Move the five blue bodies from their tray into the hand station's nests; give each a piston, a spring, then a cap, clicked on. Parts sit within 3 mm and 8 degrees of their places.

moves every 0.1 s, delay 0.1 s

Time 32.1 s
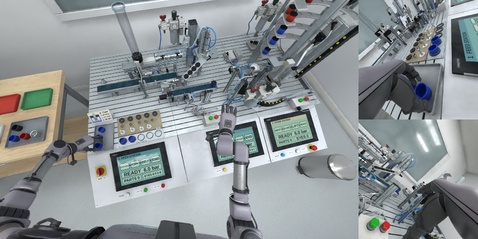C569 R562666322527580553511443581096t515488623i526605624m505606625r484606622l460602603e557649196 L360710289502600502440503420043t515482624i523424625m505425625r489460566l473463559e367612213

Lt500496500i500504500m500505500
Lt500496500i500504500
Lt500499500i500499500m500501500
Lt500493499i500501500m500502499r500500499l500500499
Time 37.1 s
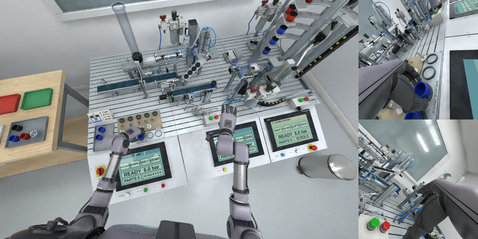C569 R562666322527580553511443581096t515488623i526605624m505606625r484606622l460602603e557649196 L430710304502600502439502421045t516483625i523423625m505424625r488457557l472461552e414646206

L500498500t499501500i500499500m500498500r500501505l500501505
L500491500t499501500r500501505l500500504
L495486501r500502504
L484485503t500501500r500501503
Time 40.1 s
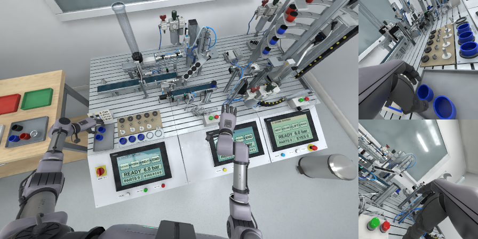C569 R562666322527580553511443581096t515488623i526605624m505606625r484606622l460602603e558649196 L359707317502600502440503420049t515485625i523421625m505421625r489460566l473462559e381622240

L500508500t500495500i500505500m500505500
L500505500t500495500m500505500
Lt500495500i500504500m500505500
Lt500495500i500504500m500505500
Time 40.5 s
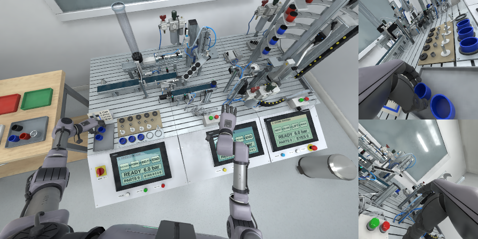C569 R562666322527580553511443581096t515488623i526605624m505606625r484606622l460602603e557649196 L359710317502600502440503420041t515481625i523425625m505425625r489460566l473462559e382623242

Lt500496500i500504500
Lt500498499i500500501m500501499
Lt501491498i500502500m500503499r500500498l500500499
Lt501484497i500506499m500506498r500500497l500500497
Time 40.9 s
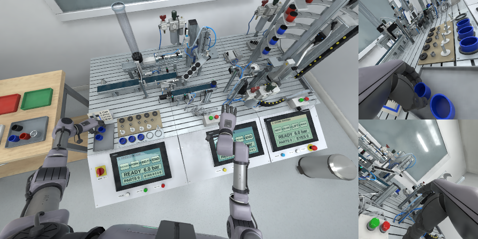C569 R562666322527580553511443581096t515488623i526605624m505606625r484606622l460602603e557649196 L359710317502600502440502420036t515478624i523427626m505428625r489460566l473462559e382623242

L500499500t501484496i499508498m500508497r500500497
L500493500t501484496i499510498m500510497r500500497l500500498
L501485500t501484496r500500497l500500498
L506478499r500500497l500500498
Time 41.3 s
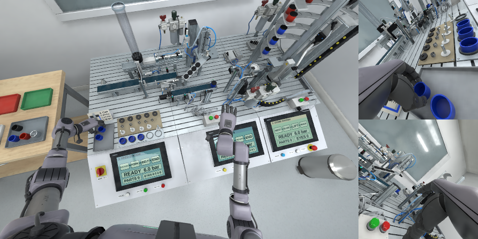C569 R562666322527580553511443581096t515488623i526605624m505606625r484606622l460602603e558649196 L359708318502600502440502420033t515476624i523428625m505429625r489459562l473462556e380622239

L516474498r500500497l500500498
L533479496
L546488494r500499497l500499498
L553495494
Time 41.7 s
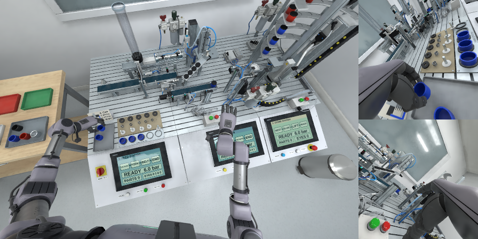C569 R562666322527580553511443581096t515488623i526605624m505606625r484606622l460602603e558649196 L369699316501600502440502420033t515477624i523429625m505429625r488459558l473462554e375621225

L553498494
L552500494m500509498r500499499l500499498
L552500494
L553500495
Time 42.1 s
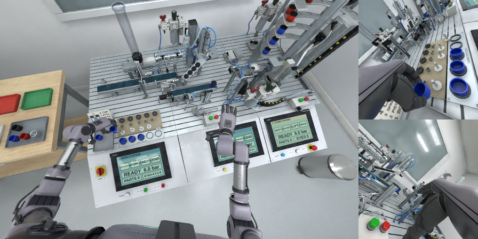C569 R562666322527580553511443581096t515488623i526605624m505606625r484606622l460602603e557649196 L392698313501600502440502420033t515477624i523429625m505429625r488458556l472461551e382628216

L552500495
L552500495t501485496i499508498r500499500l500499500
L551500494t501486497m500508497
L553500494i499507498
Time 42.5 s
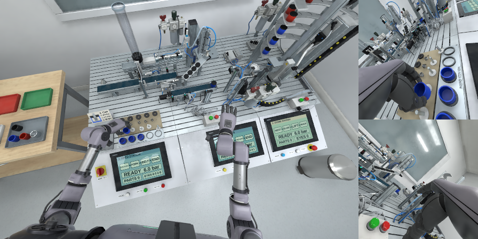C569 R562666322527580553511443581096t515488623i526605624m505606625r484606622l460602603e557649196 L415698311501600502440502420033t515477624i523429625m505430625r488457556l472460551e399640212

L551501495m500508498
L547501496t502484497
L542501496t502483496i499508499m500508498
L533503496
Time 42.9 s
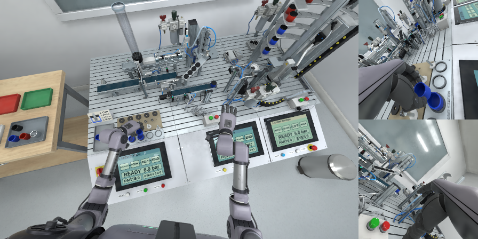C569 R562666322527580553511443581096t515488623i526605624m505606625r484606622l460602603e557649196 L436698309502600502440503420033t515477624i523429625m505430625r488457556l472460551e421648209

L525504497t501484496
L514504498t501485497i499507499
L507504499t501487498m500507498
Lt501488498i500506499m500506498
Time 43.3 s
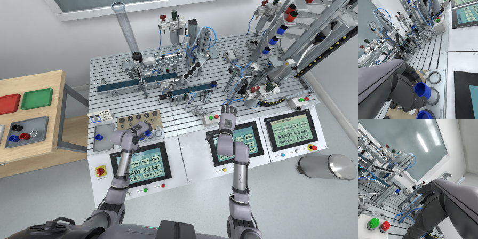C569 R562666322527580553511443581096t515488623i526605624m505606625r484606622l460602603e557649196 L445700307502600502440502420033t515477624i523429626m505430626r488457556l472460551e430649208

L501501500t501490498i500505499
Lt501492498i500504499m500504499
Lt501493499i500503499m500503499
Lt500494499i500502499r500501501l500501501
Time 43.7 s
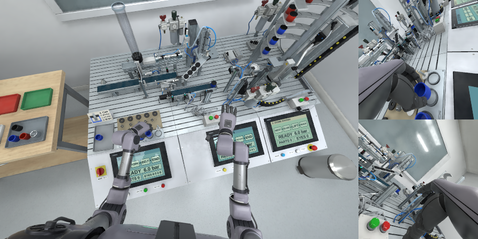C569 R562666322527580553511443581096t515488623i526605624m505606625r484606622l460602603e557649196 L446700307502600502440502420033t515478625i523429626m505430625r488457556l472460551e430649208

Lt500490498i500504499m500505499
Lt501487497i500506499m500506498
Lt501484497i499507499m500508498
L500502500i499508498m500508497r500499499l500499499
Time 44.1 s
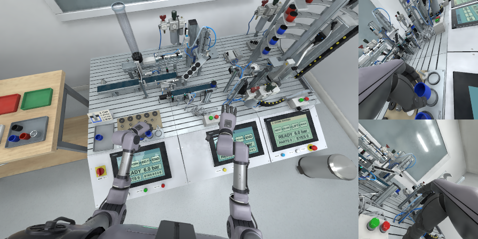C569 R562666322527580553511443581096t515488623i526605624m505606625r484606622l460602603e557649196 L446700307502600502440502420033t515477624i523429625m505429626r488458557l472460552e430649208

L500510500
L500518499t501486497i500507499
L500517499t502487497i500505499m500506498
L500511500t501488497
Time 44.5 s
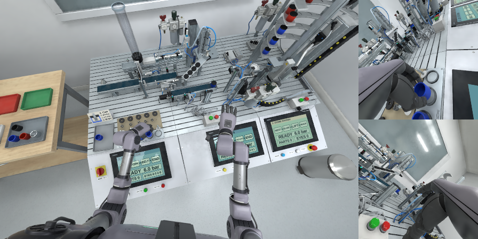C569 R562666322527580553511443581096t515488623i526605624m505606625r484606622l460602603e557649196 L446705307502600502440502420033t515477625i523429625m505430625r488457556l472460551e431649209

L500507501t501489498m500505499
L500506501t501488498
L499505500t501486497i500507499m500507498
L499505500t501485497
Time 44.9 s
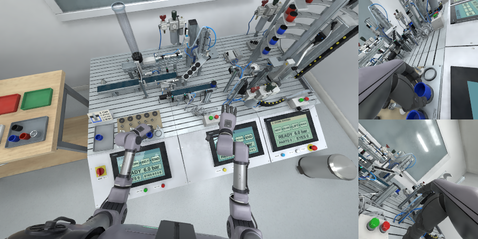C569 R562666322527580553511443581096t515488623i526605624m505606625r484606622l460602603e557649196 L446708307502600502440502420033t515478625i523429625m505430625r488457556l472460551e431649209

L501504500i500506499
L502501499t501489498i500505499m500505499
Lt500497500i500502500m500502500
L499500500t500501500i500499500m500499500
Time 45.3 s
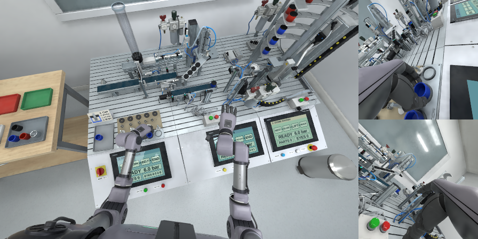C569 R562666322527580553511443581096t515488623i526605624m505606625r484606622l460602603e557649196 L446710307502600502440502420033t515478625i523429625m505430626r488457556l472460551e431649209

hold
Lt500501500i500499500m500499500
Li500499500m500499500
Lt500503500i500497500m500497500
Lt500505500i501494500m500494500r500501503l500501502
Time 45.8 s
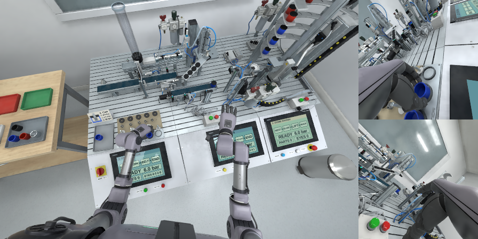C569 R562666322527580553511443581096t515488623i526605624m505606625r484606622l460602603e557649196 L446710307502600502440502420039t515480625i523426625m505427626r488457556l472460551e431649209

Li500496500r500502506l501502505
Lt500502500r500503507l501502506
L500498500r500502506l500501505
L500493500l500501503
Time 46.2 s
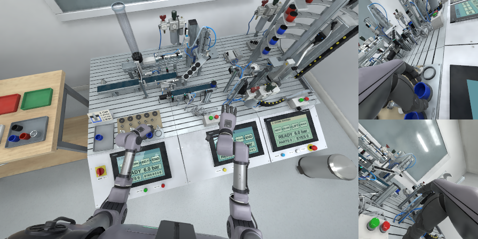C569 R562666322527580553511443581096t515488623i526605624m505606625r484606622l460602603e557649196 L446709307502600502440502420047t515484625i523423625m505422626r489460564l473462557e431649209

L501486501t500495500i500503500m500504500r500500503l500501503
L504479505498501500500t500491500i499506500m500507500
L510477512495502500500t500489500i499509500m500510500r500500501l500500501
L517481522490503499500t500495500i499507500m500506500
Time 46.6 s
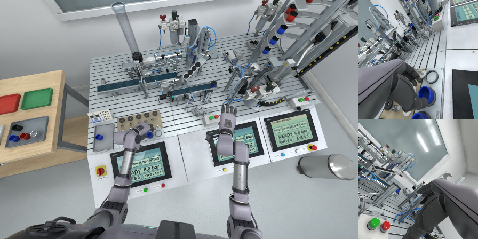C569 R562666322527580553511443581096t515488623i526605624m505606625r484606622l460602603e557649196 L447702309502600499439500421032t515476625i523429626m505429626r489460566l473463560e432649212

L523488529486504499500t500495500i499505500m500506500
L524495530485504499500t500497499i500501500m500502499
L521500526488503499500t501491498i500504499m500504498r500500498l500500499
L516502519491503499500t500499500i500503500m500502500r500500499l500499500
